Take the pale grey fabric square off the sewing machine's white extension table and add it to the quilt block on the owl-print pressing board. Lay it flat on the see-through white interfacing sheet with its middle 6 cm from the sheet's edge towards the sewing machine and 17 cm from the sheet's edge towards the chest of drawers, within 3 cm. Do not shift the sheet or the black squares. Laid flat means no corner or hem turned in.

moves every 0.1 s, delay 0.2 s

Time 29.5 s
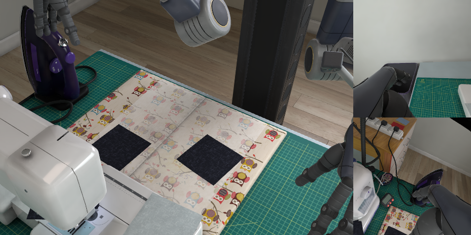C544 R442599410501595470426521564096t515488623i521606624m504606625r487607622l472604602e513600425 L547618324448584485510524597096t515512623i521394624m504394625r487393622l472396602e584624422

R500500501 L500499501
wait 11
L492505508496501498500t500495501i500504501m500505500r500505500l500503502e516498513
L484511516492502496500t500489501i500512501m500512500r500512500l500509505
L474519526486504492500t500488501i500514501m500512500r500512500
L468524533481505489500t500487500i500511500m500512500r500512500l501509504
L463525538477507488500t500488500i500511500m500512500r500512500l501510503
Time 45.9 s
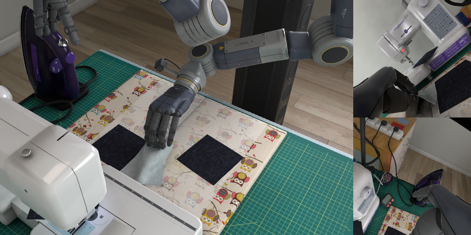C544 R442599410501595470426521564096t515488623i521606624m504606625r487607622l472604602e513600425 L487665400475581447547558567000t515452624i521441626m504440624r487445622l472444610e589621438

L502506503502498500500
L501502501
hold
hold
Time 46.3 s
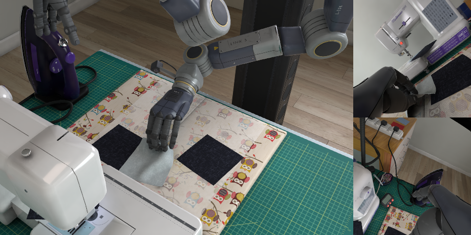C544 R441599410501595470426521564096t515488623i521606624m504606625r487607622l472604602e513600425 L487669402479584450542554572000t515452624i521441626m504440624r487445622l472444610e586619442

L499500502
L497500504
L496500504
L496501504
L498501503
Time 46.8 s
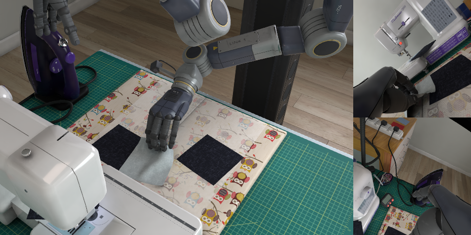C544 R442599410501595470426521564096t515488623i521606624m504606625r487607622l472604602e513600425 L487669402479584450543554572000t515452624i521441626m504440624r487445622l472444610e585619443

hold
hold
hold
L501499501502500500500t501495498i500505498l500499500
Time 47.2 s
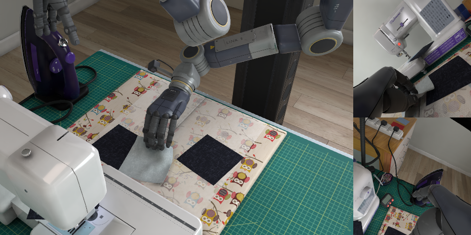C544 R441599410501595470426521564096t515488623i521606624m504606625r487607622l472604602e513600425 L485670403479584450543554572000t515452624i521441626m504440624r487445622l472444610e584619444

L501498502504500499500t501503500i500501499m500498500r500496500l500496500
L502498502506499498500t500514501i500496500m500496501r500492500l500492500
L502498502508499497500t500519501i500494500m500495501r500492500l501492500
L502498504508500496500r500493500l501493500
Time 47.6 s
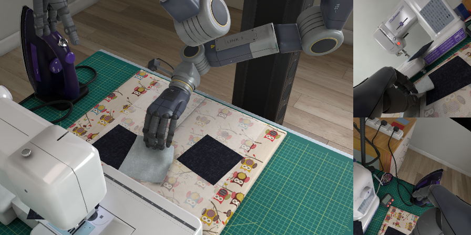C544 R442599410501595470426521564096t515488623i521606624m504606625r487607622l472604602e513600425 L485669404479585452543552574000t515453624i521441625m504440624r487444622l472442610e584619445

L503498507508500496500
L505498511507500498500
L506496514504501499500
L508492515500500500500
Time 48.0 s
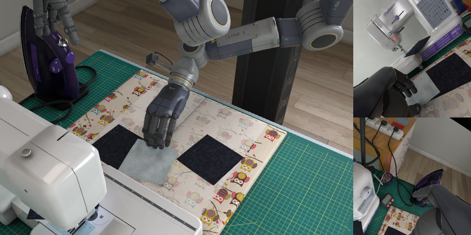C544 R442599410501595470426521564096t515488623i521606624m504606625r487607622l472604602e513600425 L486669406485592463545540580021t515471625i521435625m504435625r487435622l473433610e584617448

L511487516497500502500
L515481516493501504500
L518476514490502506500
L520471510488501507500
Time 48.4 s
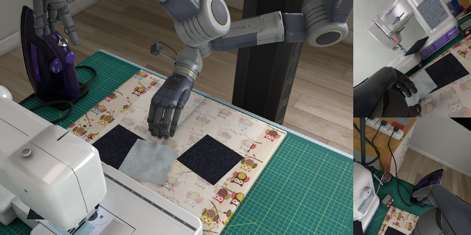C544 R441599410501595470426521564096t515488623i521606624m504606625r487607622l472604602e513600425 L490666412484592465545539580021t515471625i521435625m504435625r487434622l473433610e589616449

L521469506488501507500
L521470503490501507500
L520473500492502506500
L516480499495501504500
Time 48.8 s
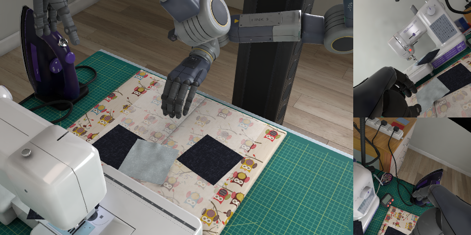C544 R442599410501595470426521564096t515488623i521606624m504606625r487607622l472604602e513600425 L499652416472582450542557570022t515471625i521435625m504435625r487434622l473433610e602617441

L511487499498500503500
L506494499499500501500
L502498500
hold
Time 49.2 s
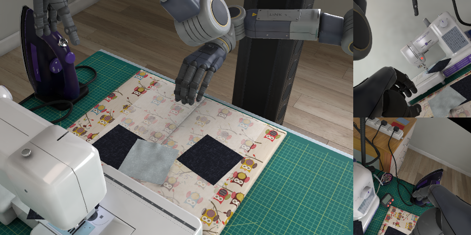C544 R442599410501595470426521564096t515488623i521606624m504606625r487607622l472604602e513600425 L504644416467577446539564566022t515471625i521435625m504435625r487434622l473433610e608616439

hold
hold
hold
hold
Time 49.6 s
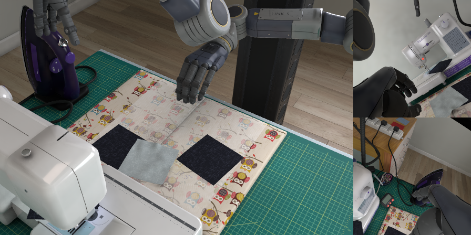C544 R442599410501595470426521564096t515488623i521606624m504606625r487607622l472604602e513600425 L505644415467577445540564566022t515471625i521435625m504435625r487434622l473433610e608616439

hold
hold
hold
hold
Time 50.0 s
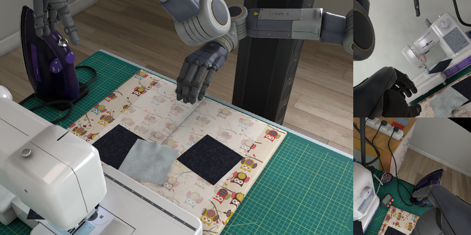C544 R442599410501595470426521564096t515488623i521606624m504606625r487607622l472604602e513600425 L505644415467577445540564566022t515471625i521435625m504435625r487434622l473433610e608616439

done
